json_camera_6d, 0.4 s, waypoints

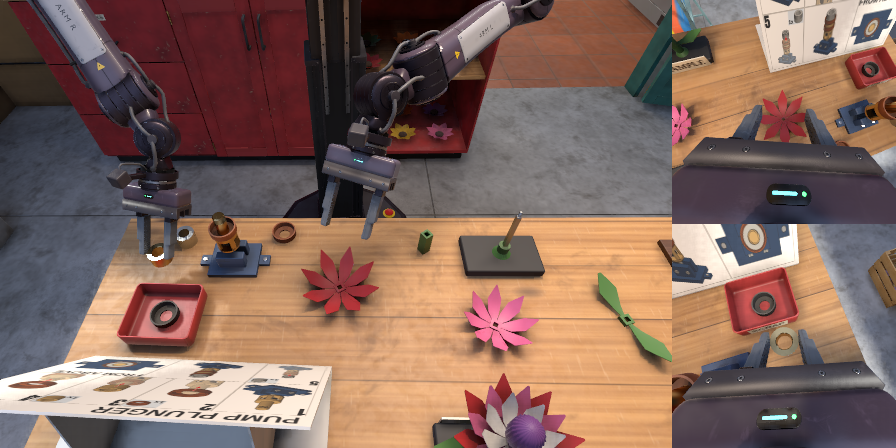R -338 48 746, -12 96 25, -97 -17 18, 40. L 17 1 648, -24 94 23, -91 -30 29, 61. Base. Camera 678, -4 -63 -77
{"right": {"position": [-0.338, 0.048, 0.746], "rotation": [-0.217, 0.216, -0.952, -0.968, -0.172, 0.182], "gripper": 0.040}, "left": {"position": [0.017, 0.001, 0.648], "rotation": [-0.340, 0.140, -0.930, -0.909, -0.303, 0.287], "gripper": 0.061}, "base": [0.000, 0.000, 0.000]}

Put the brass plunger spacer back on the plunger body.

{"right": {"position": [-0.279, -0.023, 0.678], "rotation": [-0.077, 0.226, -0.971, -0.997, -0.030, 0.072], "gripper": 0.033}, "left": {"position": [0.017, 0.001, 0.648], "rotation": [-0.340, 0.140, -0.930, -0.909, -0.303, 0.287], "gripper": 0.061}, "base": [0.000, 0.000, 0.000]}
